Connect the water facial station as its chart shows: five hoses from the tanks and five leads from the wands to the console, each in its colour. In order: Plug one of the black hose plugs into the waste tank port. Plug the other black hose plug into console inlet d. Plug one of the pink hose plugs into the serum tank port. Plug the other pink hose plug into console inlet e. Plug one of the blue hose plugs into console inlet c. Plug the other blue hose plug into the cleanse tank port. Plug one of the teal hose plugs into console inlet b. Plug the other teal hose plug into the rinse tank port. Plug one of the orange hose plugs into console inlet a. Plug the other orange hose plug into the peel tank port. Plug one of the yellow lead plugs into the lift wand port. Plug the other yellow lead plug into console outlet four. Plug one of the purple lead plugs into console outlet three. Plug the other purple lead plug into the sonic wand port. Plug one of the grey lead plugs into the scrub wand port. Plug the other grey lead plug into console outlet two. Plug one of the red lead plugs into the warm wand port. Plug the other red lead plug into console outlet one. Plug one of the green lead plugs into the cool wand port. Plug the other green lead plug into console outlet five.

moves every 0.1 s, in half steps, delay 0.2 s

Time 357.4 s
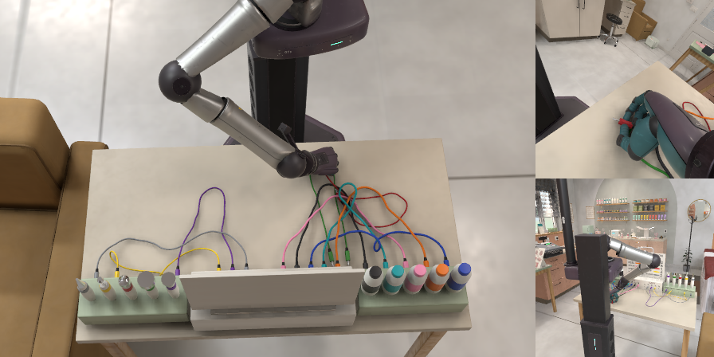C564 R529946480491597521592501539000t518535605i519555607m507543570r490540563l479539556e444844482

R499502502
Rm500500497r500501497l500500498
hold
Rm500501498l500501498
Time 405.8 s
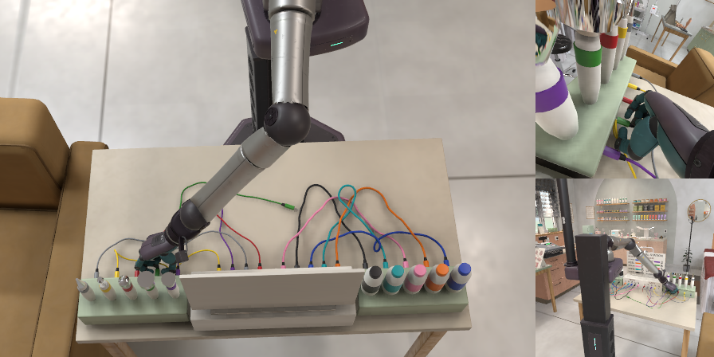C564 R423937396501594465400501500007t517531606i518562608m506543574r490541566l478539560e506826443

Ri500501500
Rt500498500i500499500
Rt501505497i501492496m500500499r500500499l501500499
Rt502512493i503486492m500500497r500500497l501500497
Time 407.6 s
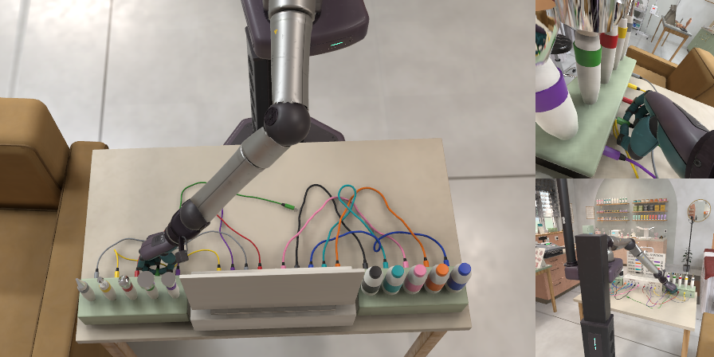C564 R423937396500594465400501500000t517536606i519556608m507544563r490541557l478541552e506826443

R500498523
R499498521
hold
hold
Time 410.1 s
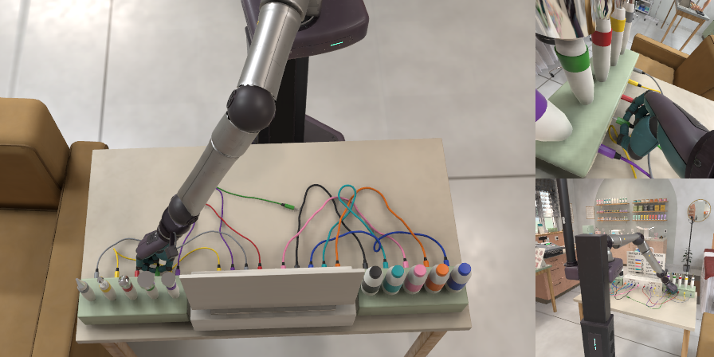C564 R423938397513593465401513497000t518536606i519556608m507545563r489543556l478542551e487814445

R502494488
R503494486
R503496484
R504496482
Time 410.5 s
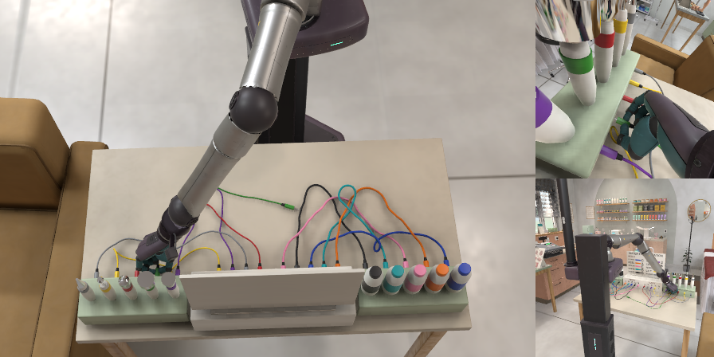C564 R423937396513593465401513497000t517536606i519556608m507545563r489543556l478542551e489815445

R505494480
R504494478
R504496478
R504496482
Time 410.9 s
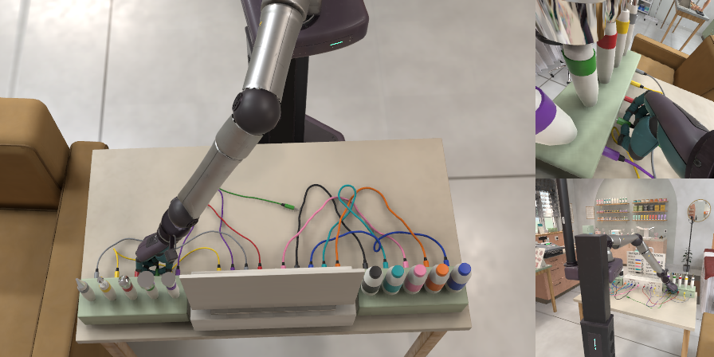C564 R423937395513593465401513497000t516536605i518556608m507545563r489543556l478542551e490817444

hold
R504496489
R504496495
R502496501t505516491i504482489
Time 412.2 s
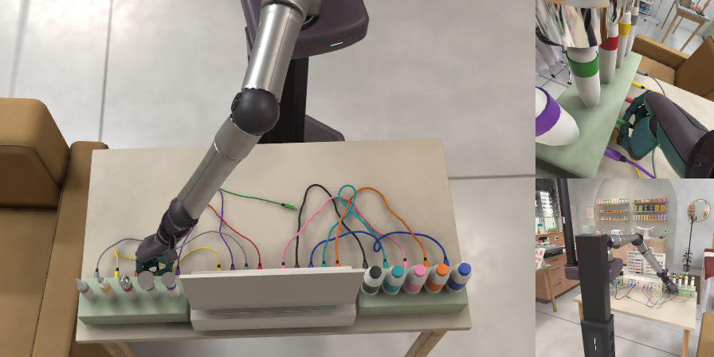C564 R423937395513593465401513497000t517536606i519556609m507545563r489543556l478542551e489816444

Rt500491501i499510499m500499503r500499502l500499501
Ri499510499m500499506r501497503l501498505
Rt500497499i499506499r500498506l500499503
Ri500501500m500500506r500499504l501498503
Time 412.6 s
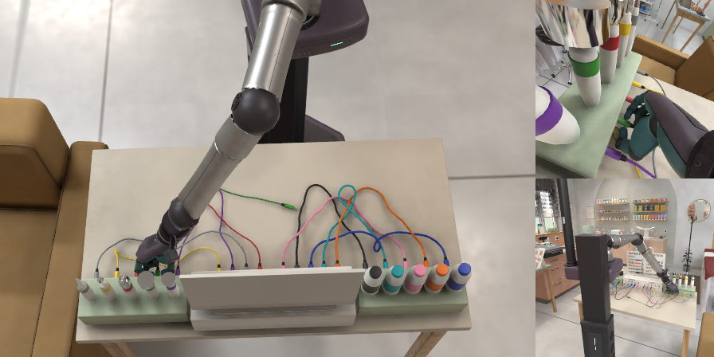C564 R424937395513593465401513497011t517528607i518564608m507545564r490542557l478541552e489816444

R498490506m500500505l501498503
R497474508i500499500m500499505r500500502
R497456520499500502500r500500502
R497444537500500506500r500500502l500500502
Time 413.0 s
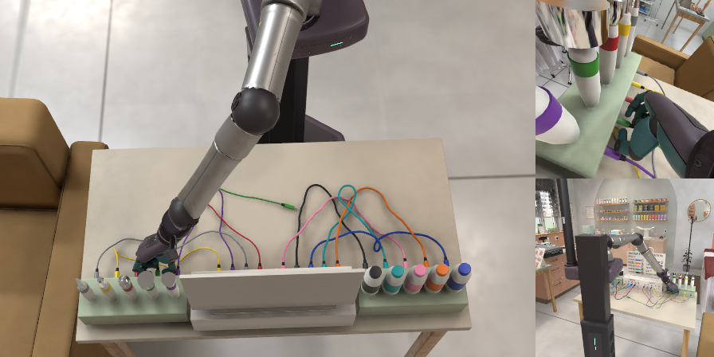C564 R424936395513593465401513497013t517527606i517567608m507544572r490540562l479538557e489816444

R517444559499492508500r500500502
R552446574499476508500r500500502l500501501
R589452578497460508500l500501501
R617458571496448505500
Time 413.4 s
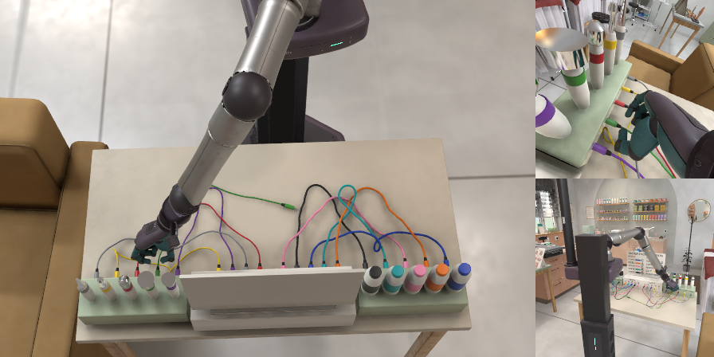C564 R424928402511593465401509495012t517528606i517566608m507543574r490540565l478538559e485804446

R632466566497442503500
R639476564497440501500
R640488567497440501500
R639500568496440501500e489500507
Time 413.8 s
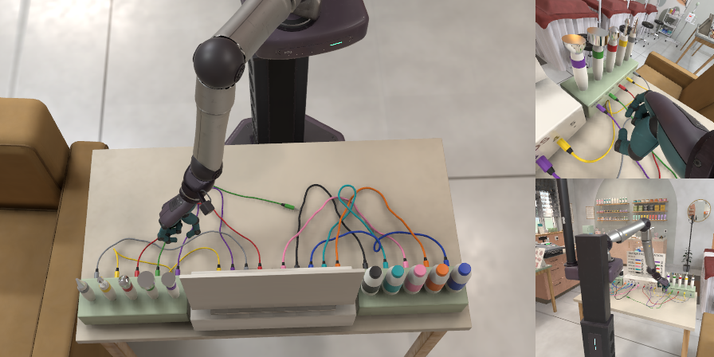C564 R443921415517593468406505466012t517528606i517566608m507543574r490540566l478539560e472788454

R637512570496440501500
R635524569496442499500
R633534568496442499500
R629540567496444499500
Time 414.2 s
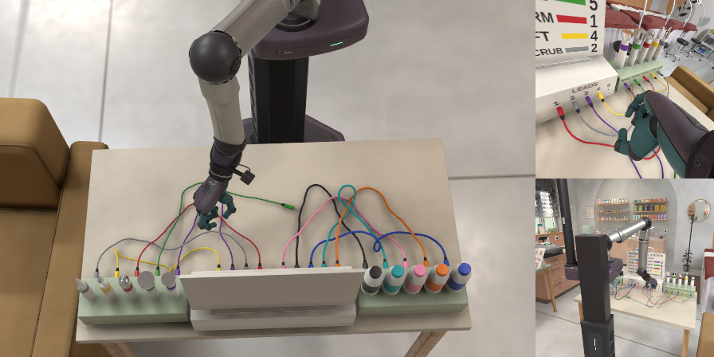C564 R467921426526593474424503435012t517528606i517566608m507543574r490540566l478539560e470786456

R623544565496446501500
R615544560496450501500
R595538551498458499500
R569528537498468499500
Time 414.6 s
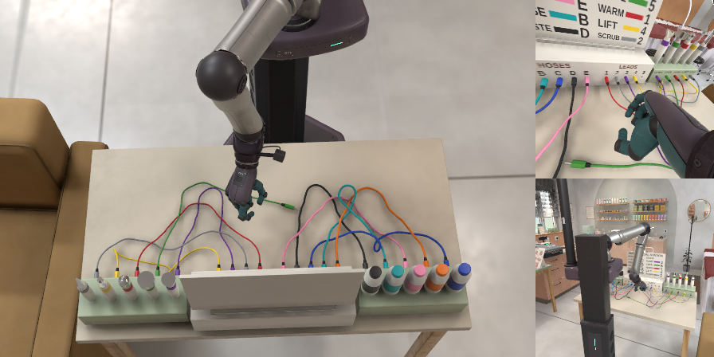C564 R489928438532593482449501414012t517528606i517566608m507543574r490540566l478539560e473796452

R543516524498480499500
R521508514
hold
hold
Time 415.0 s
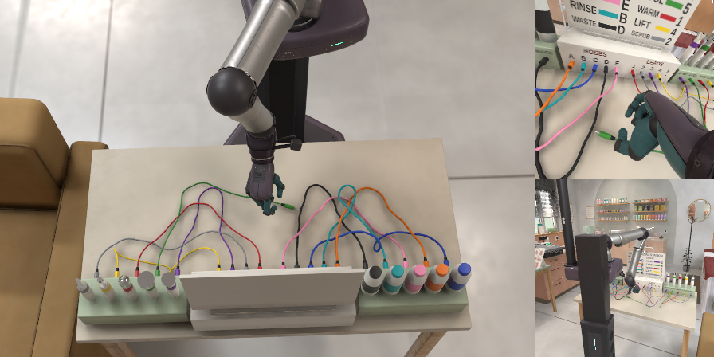C564 R501933444535593487465500406012t517528606i517566608m507543574r490540566l478539560e477805449

hold
R509508503502498505500
R519516507505498510500
R533530509507498517500
R540538512507498522500
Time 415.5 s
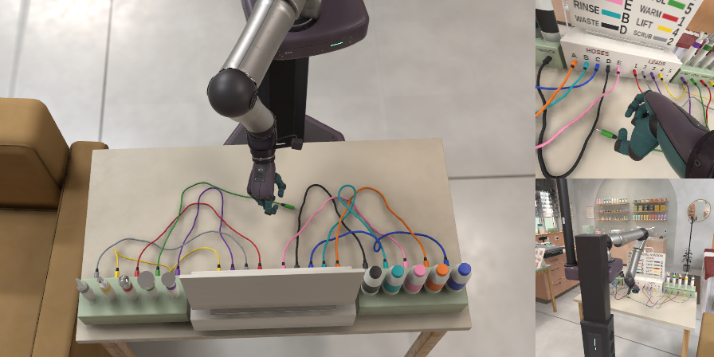C564 R502934444535593488466500406012t517528606i517566608m507543574r490540566l478539560e478806448

R534546512506498519500
R522546510505498515500
R511538506
R505528504
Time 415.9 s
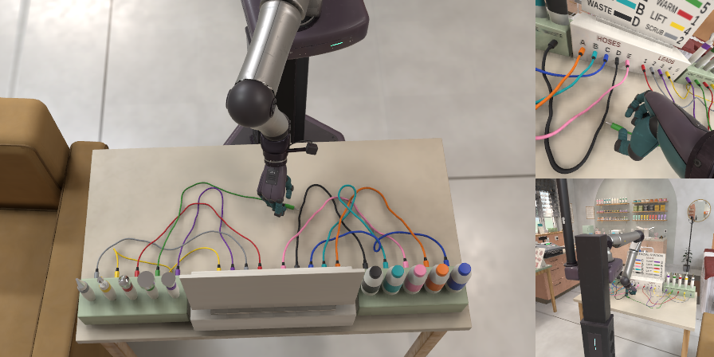C564 R507940446525597492468501405012t517528606i517566608m507543574r490540566l478539560e488811445

R501516503
hold
hold
hold
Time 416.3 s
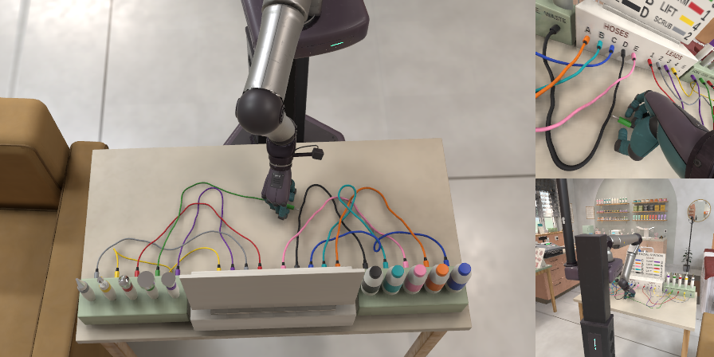C564 R509946447522597494468501405012t517528606i517566608m507543574r490540566l478539560e491816444

hold
hold
hold
R498500499
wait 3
R499498502t501504500i501495500
hold
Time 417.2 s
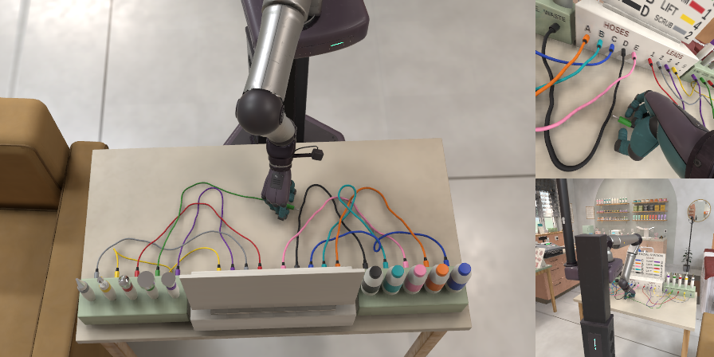C564 R508946446522597494468501405012t517528606i517566608m507543574r490540566l478539560e491817444

Rt500504500i500495500
Ri500495500
Rt500502500i501495500
Rt500502500i501495500
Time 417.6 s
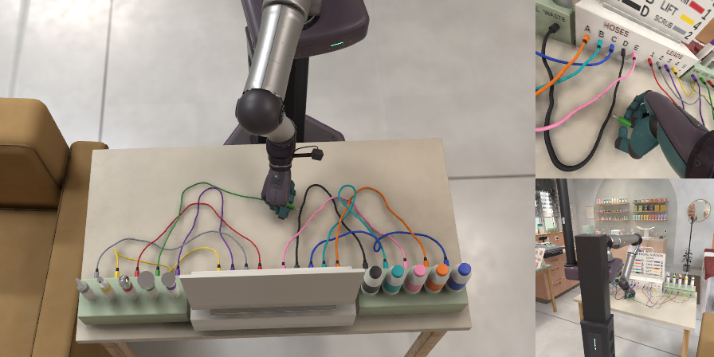C564 R508946446522597494468501405006t518532606i518561608m507543574r490540566l478539560e491816444

Rt500503500i500495500
R499500502t500501499i500497498
Rt501508495i502492494m500500498r500501498l501500498
R499502502t502515491i503487490m500500497r500500497
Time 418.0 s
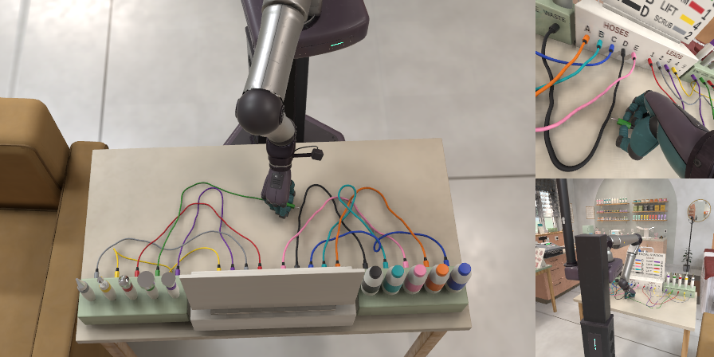C564 R508946446522597494468501405001t517534607i518556609m507543574r490540566l478539560e491816444

R499502502t502516491i503486491m500500497r500500497l501501497
R499502502t502516492i503484491m500500497r500500497
R499502502m500500497r500500497l501500498
Rm500500497r500500497l500500498
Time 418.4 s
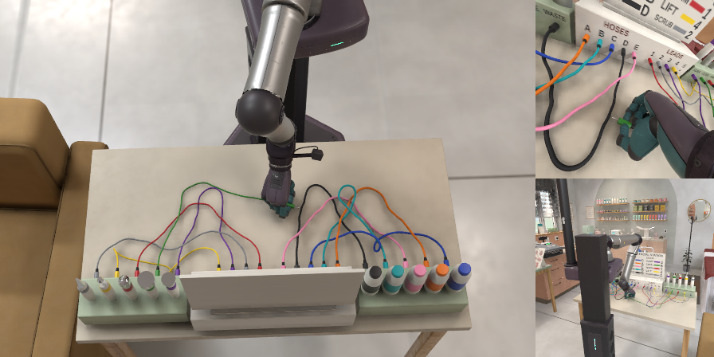C564 R508946446522597494468501405000t518535605i519556607m507543571r490540563l479540557e491817444

Rm500500497r500500497l500500498
hold
Rt502516491m500500497r500501497l500501498
hold
hold
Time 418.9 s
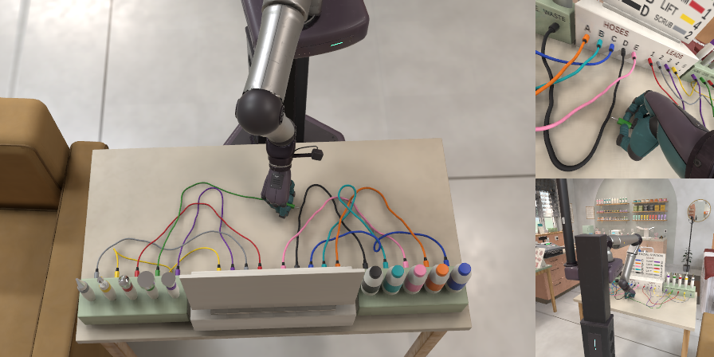C564 R508946446522597493468501405000t518535605i519555607m507543567r490540559l479540554e491817444

Rm500501498r500501499l500501498
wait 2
R497486501m500501499r499502499
R494466498500502500500
R481438489500506500500
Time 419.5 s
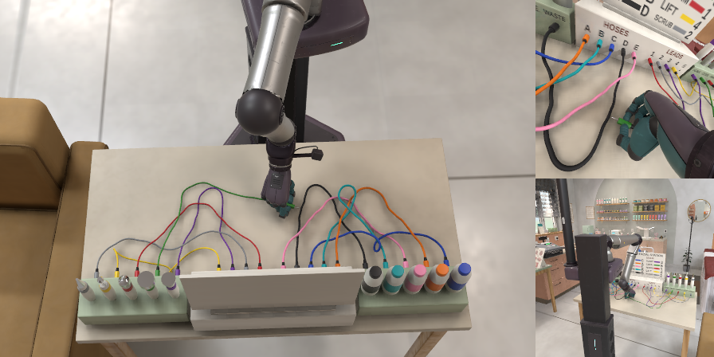C564 R508946446522597493468501405000t518535605i519555607m507544563r490542556l478542551e491817444

R466420477501512498500
R443412458502530494500
R426414446506546489500
R413420440505558487500
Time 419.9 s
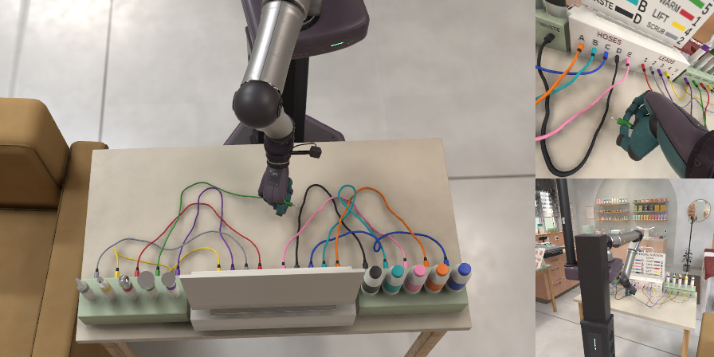C564 R506938444522597493465501406000t518535605i519555608m507545562r490543556l478542551e490808444

R409428438505564487500
R409444438503566486500
R412460437503566486500
R411482439501566485500
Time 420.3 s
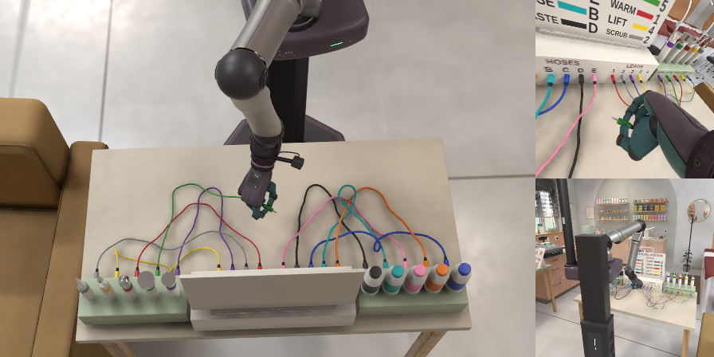C564 R492924434525596488439507421000t518535605i519555608m507545562r490543556l478542551e482788450

R408502437499566485500
R406524437498564487500
R404540436496564486500
R406552435496562488500
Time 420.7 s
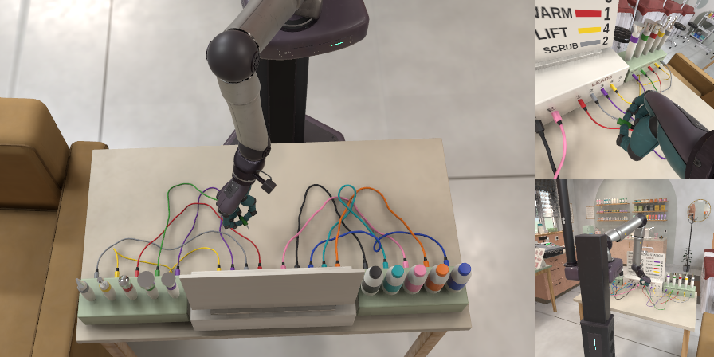C564 R477920423527594479414514451000t518535605i519555608m507545562r490543556l478542551e479781454

R415556436496558488500
R434556441496544492500
R457552449498530495500
R476546460498518499500
